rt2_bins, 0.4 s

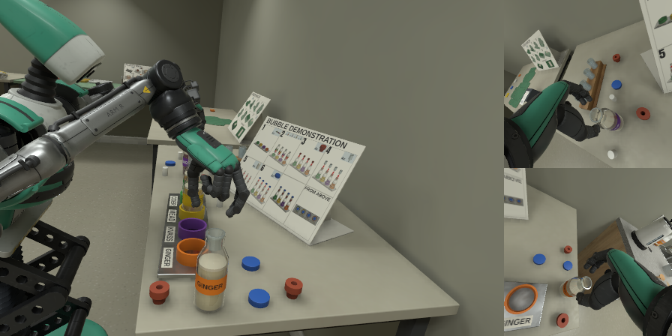R 472 -314 991, 1 1 -100, 90 -44 0, 50, tips 15 14 124, 24 80 125, 6 79 125, -10 40 66, -21 39 60. L 480 363 977, 0 0 -100, -77 -64 0, 51, tips 15 -14 124, 24 -79 126, 6 -80 125, -10 -41 65, -21 -40 59. Base. Camera 385 -835 1231, 26 92 -30, 96 -24 12

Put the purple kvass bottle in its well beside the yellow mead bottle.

0 129 112 117 128 129 118 122 128 128 128 128 128 128 128 128 128 128 128 128 128 128 128 128 128 128 128 128 128 120 128 128 128 128 128 128 128 128 128 128 128 128 128 128 128 128 128 128
